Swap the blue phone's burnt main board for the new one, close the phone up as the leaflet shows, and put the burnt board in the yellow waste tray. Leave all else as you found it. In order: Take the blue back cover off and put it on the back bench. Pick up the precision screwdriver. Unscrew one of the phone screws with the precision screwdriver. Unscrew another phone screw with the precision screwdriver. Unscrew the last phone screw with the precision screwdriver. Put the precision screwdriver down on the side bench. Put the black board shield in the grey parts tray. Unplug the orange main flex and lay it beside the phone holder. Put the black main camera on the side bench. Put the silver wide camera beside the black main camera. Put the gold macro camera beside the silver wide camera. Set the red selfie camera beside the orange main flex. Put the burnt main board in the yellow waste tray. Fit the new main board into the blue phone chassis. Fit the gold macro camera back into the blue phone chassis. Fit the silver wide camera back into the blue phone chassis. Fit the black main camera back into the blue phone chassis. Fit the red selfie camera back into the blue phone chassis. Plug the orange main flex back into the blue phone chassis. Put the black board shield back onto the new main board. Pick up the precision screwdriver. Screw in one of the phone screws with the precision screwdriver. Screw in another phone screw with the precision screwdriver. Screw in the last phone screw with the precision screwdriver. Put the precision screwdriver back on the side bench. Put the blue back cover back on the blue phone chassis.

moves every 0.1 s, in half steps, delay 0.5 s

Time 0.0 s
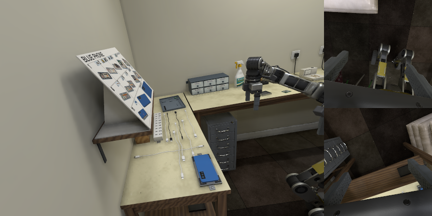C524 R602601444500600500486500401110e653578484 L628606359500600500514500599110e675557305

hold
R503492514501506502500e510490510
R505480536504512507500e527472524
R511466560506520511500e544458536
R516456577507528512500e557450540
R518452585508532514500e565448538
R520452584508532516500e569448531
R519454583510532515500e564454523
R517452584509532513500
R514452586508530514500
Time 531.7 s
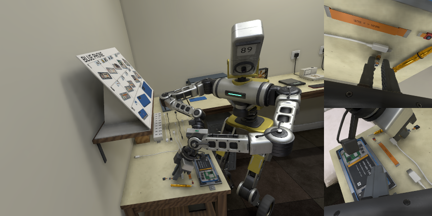C524 R517640406473562426406500534000e489598503 L487651385446584496507500400015e586600366

hold
hold
hold
hold
hold
L499500503500500500503
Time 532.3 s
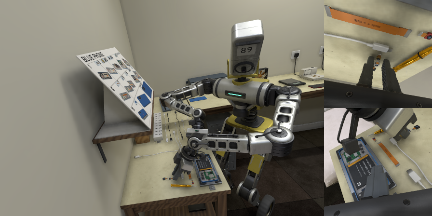C524 R517640406473562426406500534000e489598503 L487651385446584496507500400009e586600366

L499500503500500500503
L500500500500500500496
hold
hold
hold
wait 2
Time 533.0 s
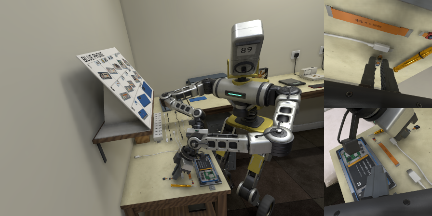C524 R517640406473562426406500534000e489598503 L487651385446584496507500400007e586600366

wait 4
L500492500
L504484500
L520474499
L539470497
L563476496
L583488494500502500500
L592498494500504500500
L588504496
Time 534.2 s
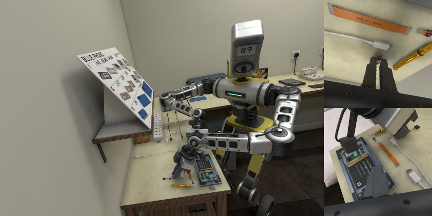C524 R517640406473562426406500534000e489598503 L488648385446584496507500400008e587599364

L569506497499502498500
L544506497
L524510498
L514512501502502499500
L507510501
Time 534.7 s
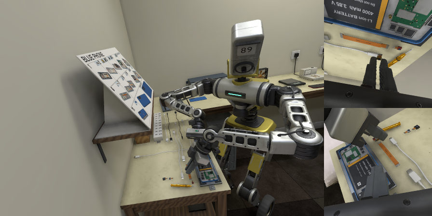C524 R517640406473562426406500534000e489598503 L508644384445583497506500400008e606597354

L504506500
hold
hold
hold
L500502500496500497500
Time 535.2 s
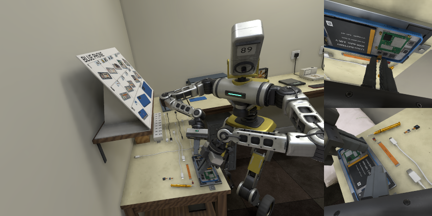C524 R517640406473562426406500534000e489598503 L518646384445584498504500400008e612598352

L500502500494500494500
L498500501494500494500
L499500503494500494500
L501502502494500494500
L500502500494500494500
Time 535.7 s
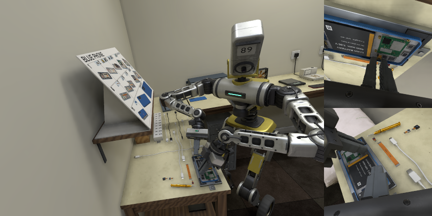C524 R518640406473562426406500534000e489598503 L518647384446584497504499400008e612598352

L500502500
hold
hold
hold
L499502498
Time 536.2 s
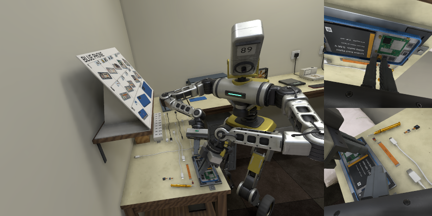C524 R517640406473562426406500534000e489598503 L518647384451587492504494400008e608597353

hold
L500500500
hold
hold
hold
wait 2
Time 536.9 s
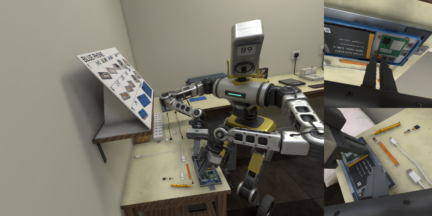C524 R517640406473562426406500534000e489598503 L518647384451587492504493400008e608597353

hold
L500502500
hold
L498502501
L497502499
hold
L500502500
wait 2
L500502500
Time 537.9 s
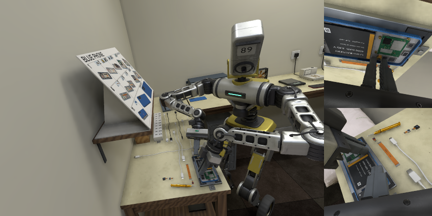C524 R517640406473562426406500534000e489598503 L518648384452587492504493400008e607597353

hold
L499502503
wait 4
L498502501500500500504
L501502502
hold
L499502503
hold
L498500501
L500498500
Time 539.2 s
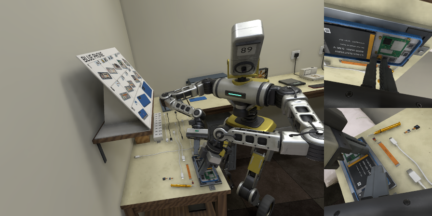C524 R518640406473562426406500534000e489598503 L518648384451587492505493400011e607597353

L500496500500500500504
L500494500
L499494503
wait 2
L499498503
L500498504500500500503
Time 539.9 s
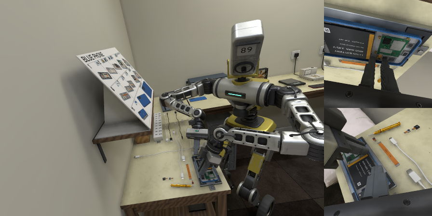C524 R517640406473562426406500534000e489598503 L518647383452587492505493400015e607597353

L500498504500500500503
L500500504502502499495
R501500502
hold
hold
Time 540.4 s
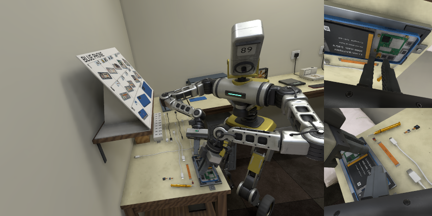C524 R517640406473562426406500534000e489598503 L518647383452587491505492400018e607596353

hold
L500498500503500501487
L500498500505500502500
L500500500505500502500
L500502500504500500500
L500502500506500499500
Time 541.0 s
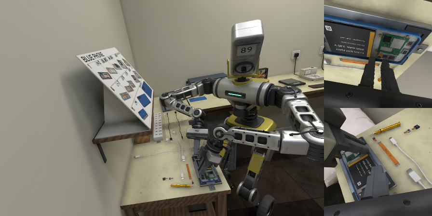C524 R518640406473562426406500534000e489598503 L518647384452587492504493400013e607596353

L500500500506500499500
hold
hold
hold
L500502500
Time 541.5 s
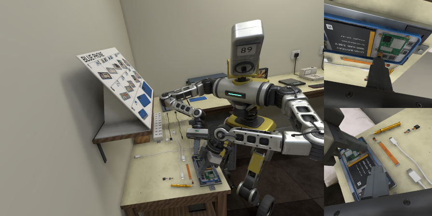C524 R518640406473562426406500534000e489598503 L518646384451587496504498400000e609597353

L500504500
L500506500
L500506500
L500506500
L500508500
hold
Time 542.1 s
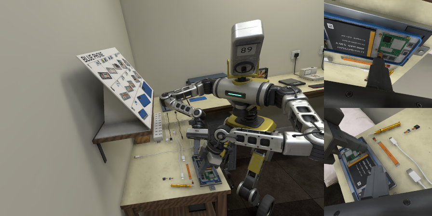C524 R518640406473562426406500534000e489598503 L518647384452587498504500400000e609597353

hold
L500506500
hold
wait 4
L500498500
L494490501
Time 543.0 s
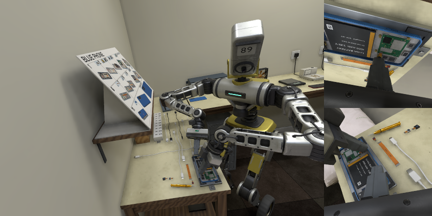C524 R518640406473562426406500534000e489598503 L518647384451587498504500400000e609597353

L465484503
L434486503501500502514
L413494503500500504509
L402500503500500504507
L400504503499500507500
L406506502500500509504
L426508501500500509500
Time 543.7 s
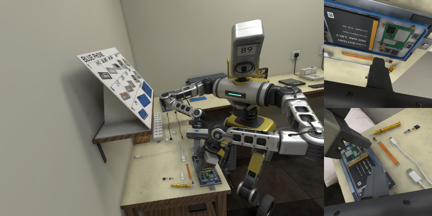C524 R518640406473562426406500534000e489598503 L510645384451587498504500400007e602597355

L445512502
L462516502
L476516502
L487512498
L495508498
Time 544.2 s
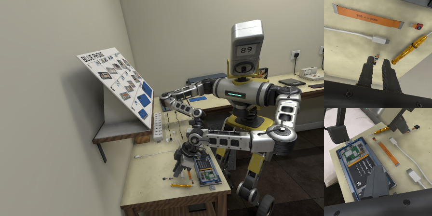C524 R518640406473562426406500534000e489598503 L485646385447585498504501400018e584599367

L498506501
hold
L500500500
hold
hold
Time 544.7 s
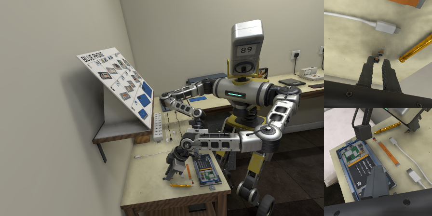C524 R518640406473562426406500534000e489598503 L479649385446584498504500400018e579600372

L500500500501502502500
L499502498
L499504498500502500500
L500504500
hold
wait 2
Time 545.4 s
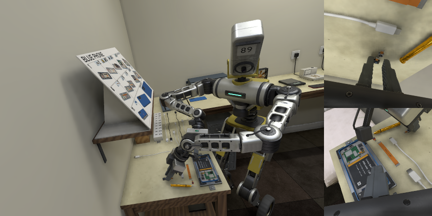C524 R518640406473562426406500534000e489598503 L479650385445584499503501400018e580601371

L500502500
L502502499
hold
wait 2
L500500500500502500503
L498500501
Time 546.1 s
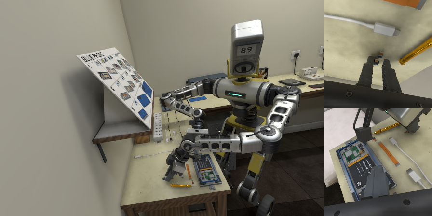C524 R518640406473562426406500534000e489598503 L479651385445584499502501400018e580601371

L498500501500500500492
hold
hold
hold
hold
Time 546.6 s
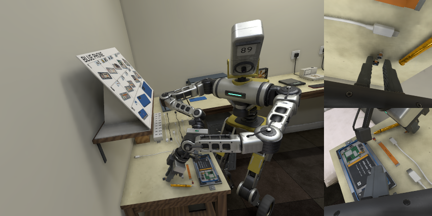C524 R518640406473562426406500534000e489598503 L479651384445584500502501400021e580601371

hold
L500500500500500500497
hold
L500500500500500500497
hold
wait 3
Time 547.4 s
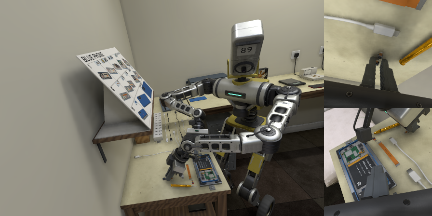C524 R518640406473562426406500534000e489598503 L479651385445584499502501400010e580601372

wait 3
L502494499
L504484500
L517476498
L533472494
L556474491
L578482490502500499500
L589492493507500496500e572492448
L593500496508500494500
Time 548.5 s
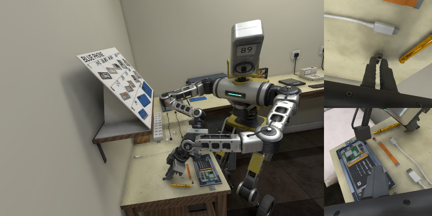C524 R518640406473562426406500534000e489598503 L480648385445584500502501400009e581600370

L586504495510500493500
L575506492511500494500
L554508494507500496500
L534506496
L521506498
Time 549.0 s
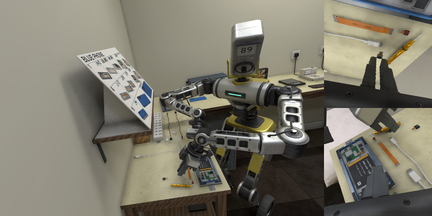C524 R518640406473562426406500534000e489598503 L499643383446584502502503400009e599598357

L514508497501500497500
L508508498
L503506501
L501504502
L500502500
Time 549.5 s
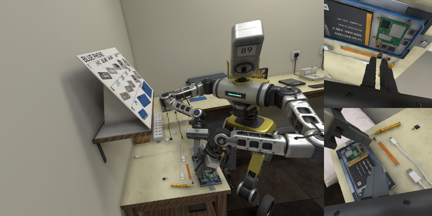C524 R518640406473562426406500534000e489598503 L515645381449586506502508400009e611599352

hold
hold
hold
L502502499
hold
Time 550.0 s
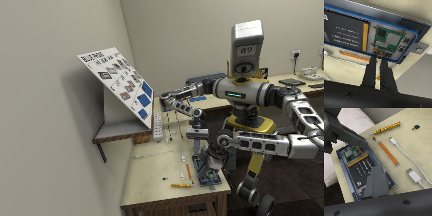C524 R518640406473562426406500534000e489598503 L516646381450586506502509400009e611599352

L502504499
hold
L502502499
hold
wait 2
L498502501
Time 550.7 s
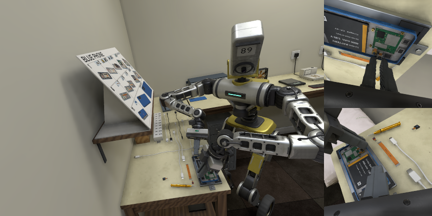C524 R518640406473562426406500534000e489598503 L517647381450586506503509400009e612599352

hold
hold
L500502500
hold
hold
hold
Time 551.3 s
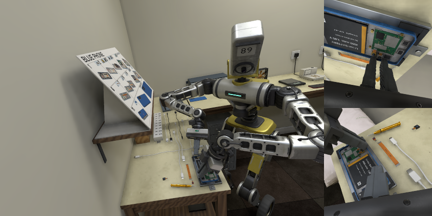C524 R518640406473562426406500534000e489598503 L516647381450586506503509400009e612600352

L499500498
hold
hold
L497502499
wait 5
L499502498501500502504
hold
hold
hold
L499502498
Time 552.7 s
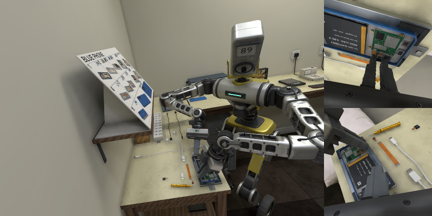C524 R518640406473562426406500534000e489598503 L516647381450586506503509400009e612600352

L499500498
L499498498
L499496498500500500505
L500496500
L503496501
L504496500500500500497
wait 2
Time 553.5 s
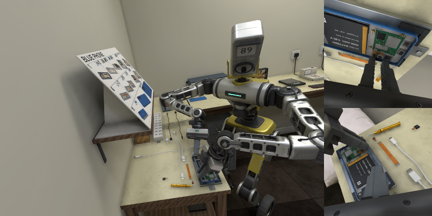C524 R518640406473562426406500534000e489598503 L516647381449586507503509400015e612600352

hold
hold
hold
L500500500496500500485
L501500502493500499500
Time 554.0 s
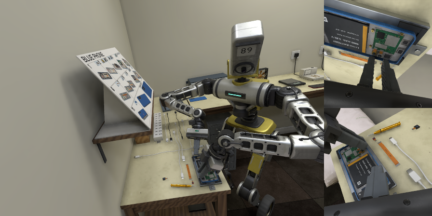C524 R518640406473562426406500534000e489598503 L517646381449586507503509400015e612599352

L503500501493500499500
L502500499493500499500
L502500499493500499500
L502500499493500499500
hold
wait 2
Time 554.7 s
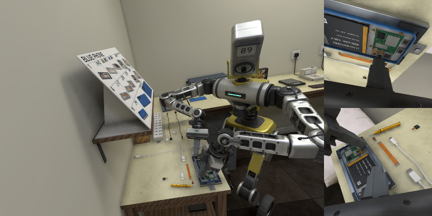C524 R518640406473562426406500534000e489598503 L517646381449586503503504400000e612599352

hold
L500504500
L500506500
L500506500
L500506500
L500508500
